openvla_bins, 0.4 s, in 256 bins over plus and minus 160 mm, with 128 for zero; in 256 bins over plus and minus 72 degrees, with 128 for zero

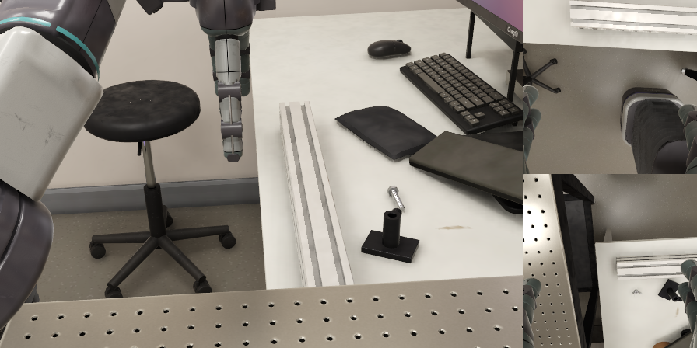R -29 -63 695, 4 87 49, -4 -49 87, 126, tips 0 -75 146, 12 74 147, -12 74 147. L -61 -323 1157, 4 87 49, 4 49 -87, 126, tips 0 75 145, 12 -74 147, -12 -74 147. Camera 615, -4 -87 -49

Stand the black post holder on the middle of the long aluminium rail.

128 128 128 128 128 128 255 128 128 128 128 128 128 128 128 128 139 142 120 128 123 125 242 128 121 128 128 135 128 128 135 128
